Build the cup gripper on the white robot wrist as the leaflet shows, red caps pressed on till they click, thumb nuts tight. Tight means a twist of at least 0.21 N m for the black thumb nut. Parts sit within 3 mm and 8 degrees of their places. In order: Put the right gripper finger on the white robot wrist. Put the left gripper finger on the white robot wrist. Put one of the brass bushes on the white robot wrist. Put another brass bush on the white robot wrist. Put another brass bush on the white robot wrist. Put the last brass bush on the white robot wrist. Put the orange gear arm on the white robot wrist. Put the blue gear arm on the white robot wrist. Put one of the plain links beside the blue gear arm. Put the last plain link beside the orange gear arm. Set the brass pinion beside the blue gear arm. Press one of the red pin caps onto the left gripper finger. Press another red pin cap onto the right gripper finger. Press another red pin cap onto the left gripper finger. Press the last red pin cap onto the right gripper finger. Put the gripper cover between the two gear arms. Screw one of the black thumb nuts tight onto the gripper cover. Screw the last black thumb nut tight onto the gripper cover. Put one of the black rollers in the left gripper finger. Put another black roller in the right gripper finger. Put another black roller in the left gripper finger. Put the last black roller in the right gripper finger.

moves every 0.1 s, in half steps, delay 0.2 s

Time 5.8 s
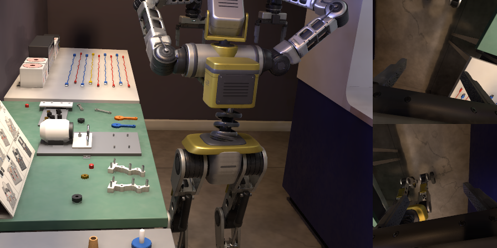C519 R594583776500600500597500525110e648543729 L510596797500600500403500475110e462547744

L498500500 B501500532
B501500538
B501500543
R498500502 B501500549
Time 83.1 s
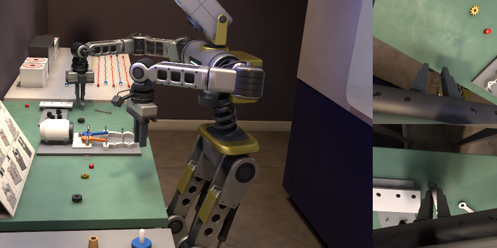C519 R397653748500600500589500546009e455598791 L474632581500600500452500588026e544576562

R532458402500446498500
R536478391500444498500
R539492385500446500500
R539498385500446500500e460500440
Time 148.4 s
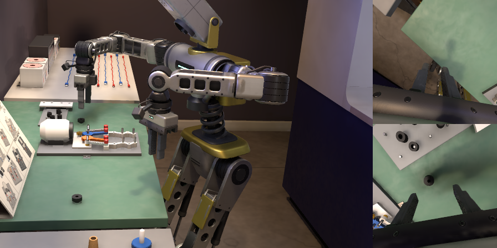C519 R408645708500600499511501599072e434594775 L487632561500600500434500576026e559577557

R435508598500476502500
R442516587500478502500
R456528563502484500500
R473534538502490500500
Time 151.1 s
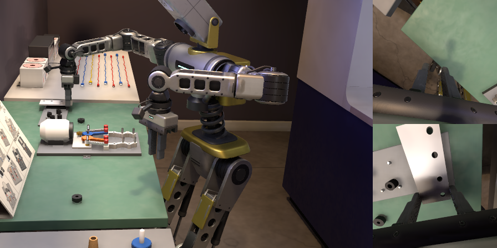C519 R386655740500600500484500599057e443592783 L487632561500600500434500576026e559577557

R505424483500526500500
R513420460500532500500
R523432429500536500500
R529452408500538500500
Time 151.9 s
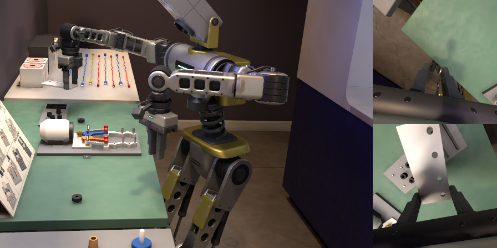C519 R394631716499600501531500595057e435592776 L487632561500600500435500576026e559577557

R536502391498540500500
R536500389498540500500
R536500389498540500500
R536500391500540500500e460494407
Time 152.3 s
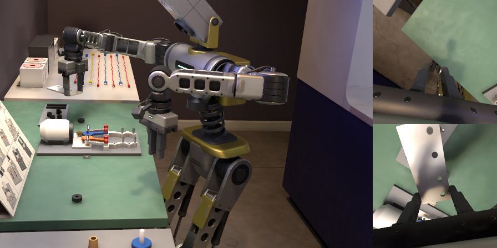C519 R402631692500600501557500582057e423593761 L487632561500600500434500576026e559577557

R536500391500538502500e467492403
R536498391498538502500e474496398
R536500391498540500500e482498395
R536504391500540500500e493494395 Le500500500
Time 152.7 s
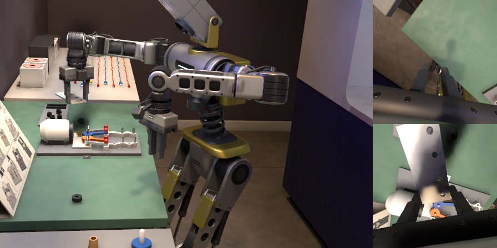C519 R411631667500600500579500562057e414592740 L487632561500600500434500576026e559577557

R536510393500538500500
R532524404498538502500
R526548421498536502500
R517562448500528500500
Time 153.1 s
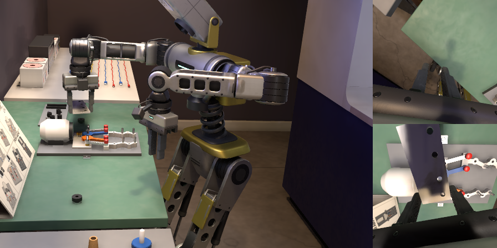C519 R419633643500600501594499535057e412591716 L487632561500600500434500576026e559577557

R507560475500518500500
R501542492498510500500
R500518500
R500504502500502500500
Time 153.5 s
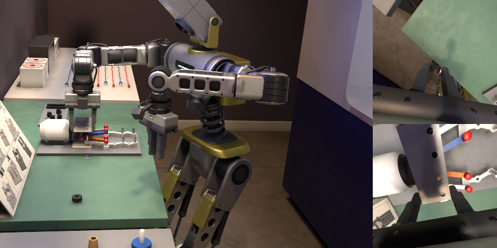C519 R422645633500600501599500517057e414596704 L487632561500600500434500576026e559577557

hold
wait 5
R500502500
R498506500500498502500
R498510500
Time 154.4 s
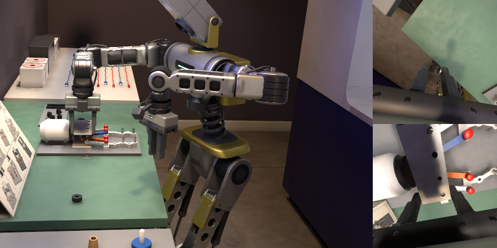C519 R422646633500600500599500516057e414598704 L487632561500600500434500576026e559577557

R500514500
R502518500
R500520500
R500518500
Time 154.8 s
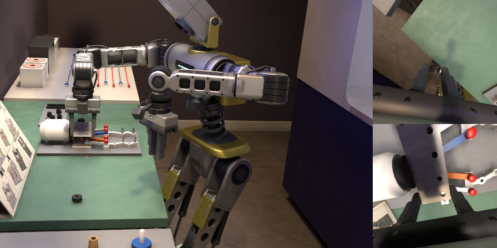C519 R422648633499600500599501516057e414599705 L487632561500600500434500576026e559577557

R500516500
R500510500
hold
hold
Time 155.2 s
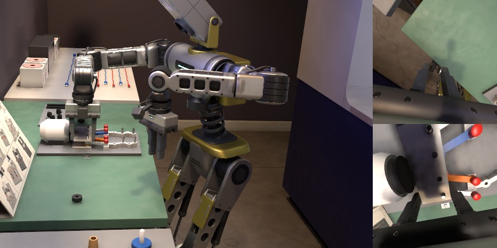C519 R422653633499600500599501516057e415601705 L487632561500600500434500576026e559577557

R500500500500500500515
R500500500500500500509
hold
hold
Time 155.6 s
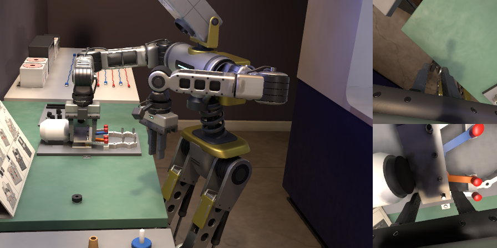C519 R422653633500600500599500516069e415601705 L487632561500600500434500576026e559577557

R500486500
R500462500
R500442500
R500432500
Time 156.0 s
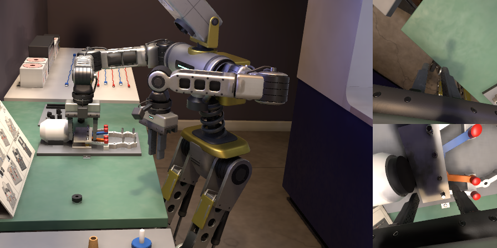C519 R422651633500600500599500516066e414600705 L487632561500600500434500576026e559577557

R496436522500488500500
R487454561500464500500
R479472594500446498500
R476486611500438498500
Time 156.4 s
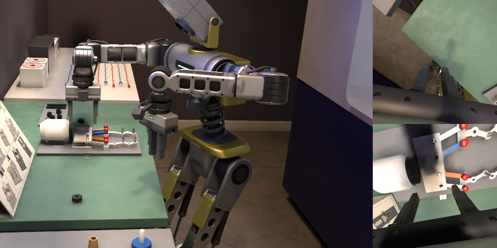C519 R422637637499600500597501524066e414594706 L487632561500600500434500576026e559577557

R474496619502436500500
R474500621502436500500
R474502621500434498500
R474502621500434498500
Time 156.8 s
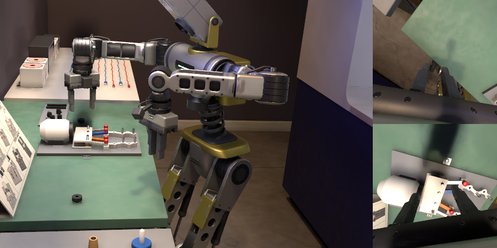C519 R416634662499600500575501566066e412593729 L487632561500600500434500576026e559577557

R474510619502434500500
R475524615502436500500
R480548598502438500500
R486576569502440500500
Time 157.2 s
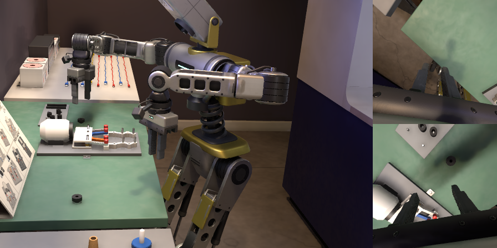C519 R410635688500600499534501594066e420594755 L487632561500600500434500576026e559577557

R491584541502450500500
R494572519500464500500
R499546506500480500500
R500520500
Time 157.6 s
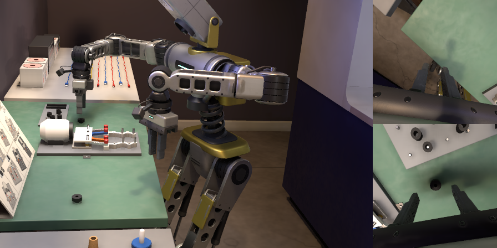C519 R407651702500600500494500600066e429596770 L487632561500600500434500576026e559577557

R500504498500498500500
hold
hold
R500506500500508500475
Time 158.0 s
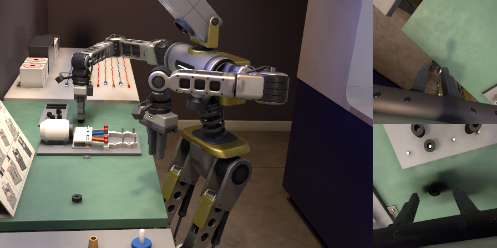C519 R407656702500600500487500599066e430598770 L487632561500600500434500576026e559577557

R500516500500512500500
R500524500500508500500
R500526500
R500518500
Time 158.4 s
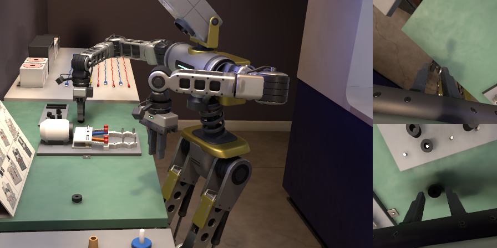C519 R407658702500600500493500600041e430598770 L487632561500600500434500576026e559577557

hold
hold
hold
R500500500500500500473
hold
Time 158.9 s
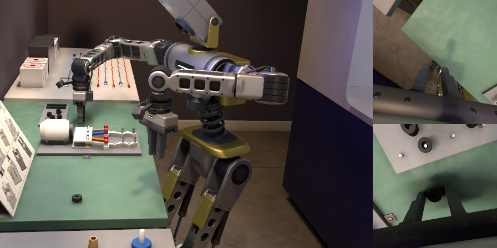C519 R407661702500600500493500600041e430599770 L487632561500600500434500576026e559577557

hold
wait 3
R500494500
R500482500
R500470500500494500500
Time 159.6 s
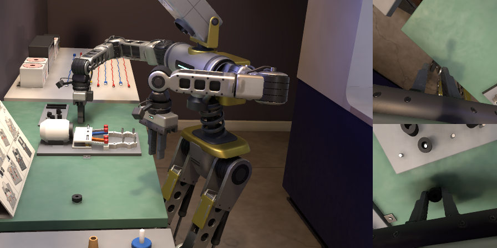C519 R407661702500600500493500600027e430599770 L487632561500600500434500576026e559577557

R500462498500482500500
R504454489500470500500
R509444475500458500500e483486481
R514442458502448500500
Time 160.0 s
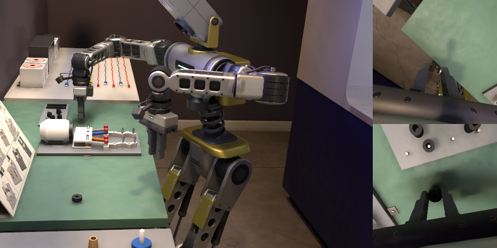C519 R407655702500600500487500599027e430598770 L487632561500600500434500576026e559577557

R521452439502442500500
R526468423500440498500
R527482418500440498500
R529492416500440500500
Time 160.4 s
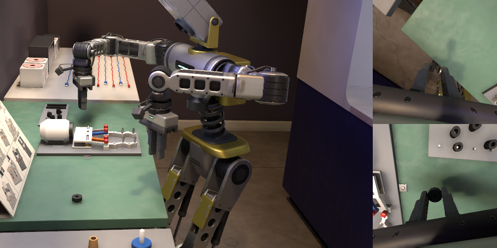C519 R410643693499600500451499587027e424596763 L487632561500600500434500576026e559577557

R530498414498440502500
R527504418498444500500e474498418
R526508425500448500500
R521514439500456500500
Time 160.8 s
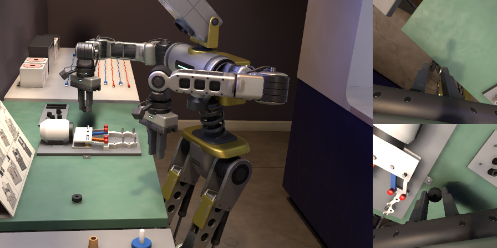C519 R417641674500600500417500555027e416597745 L487632561500600500434500576026e559577557

R514522456498470500500
R509520475498486500500
R504510491
R500502498500498500500
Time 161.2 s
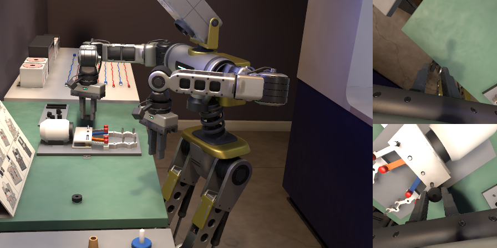C519 R422644660500600500403500525027e413598731 L487632561500600500434500576026e559578557

hold
hold
R500502500500482500500
R500504500500466500500
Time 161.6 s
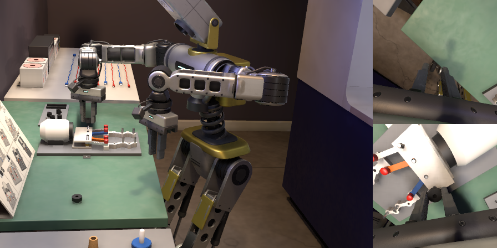C519 R422645659500600500403500522027e412598730 L487632561500600500434500576026e559578557

R500504500500476500500
R500504500
R500508500
R500512500
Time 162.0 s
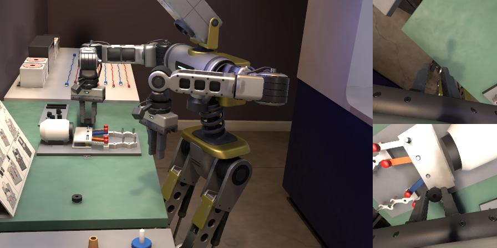C519 R422646659500600500400500506027e412599730 L487632561500600500434500576026e559578557

R500516502
R500516502
R500510500
hold
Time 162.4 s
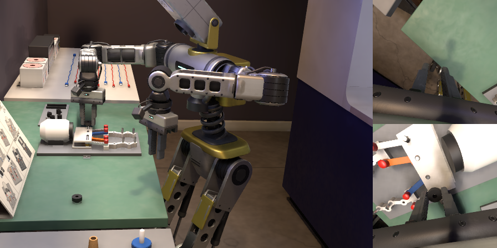C519 R422648659500600500400500506027e413600730 L487632561500600500434500576026e559578557

R500502500
hold
R500502500500508500500
R500502500500548500500
R500502500500592500500
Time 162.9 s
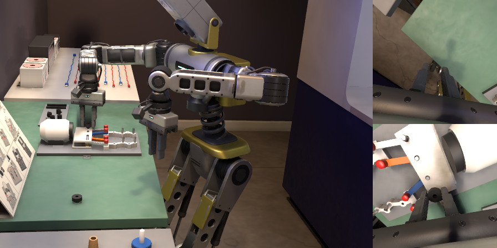C519 R422649659500600500400500506027e413600730 L487632561500600500434500576026e559578557

R500502500500612500500
R500502500500618500500
R500502500500618500500
R500502500500616500500
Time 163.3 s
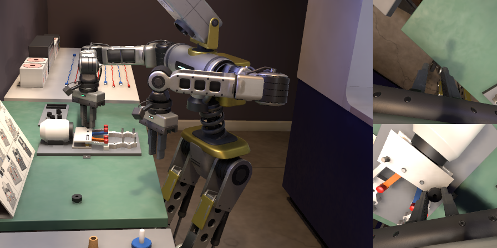C519 R422649659500600500420500560027e413601730 L487632561500600500434500576026e559578557

R500502500500616500500
R500502500500618500500
R500502500500618500500
R500502500500616500500
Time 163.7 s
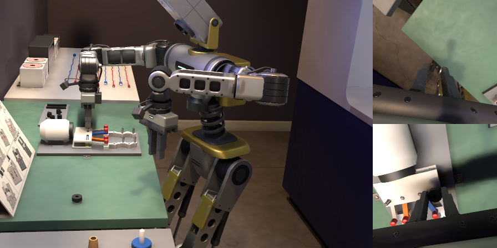C519 R422649659500600500496500600027e413603730 L487632561500600500434500576026e559578557

R500502500500616500500e500498498
R500502500500616500500
R500502500500616500500
R500502500500616500500
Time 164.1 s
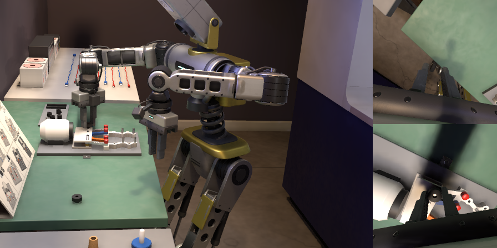C519 R422649659500600500576500565027e413603730 L487632561500600500434500576026e559577557

R500502500500616500500
R500502500500616500500
R500502500500616500500
R500502500500614500500
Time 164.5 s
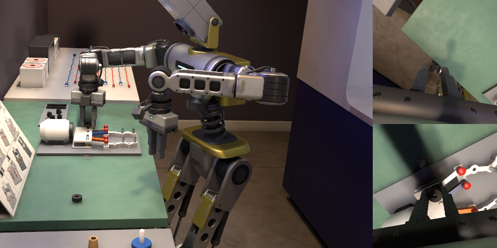C519 R422649659500600500598500482027e413605729 L487632561500600500434500576026e559577557

R500502500498614500500
R500502500500616500500
R500502500500616500500
R500502500500616500500
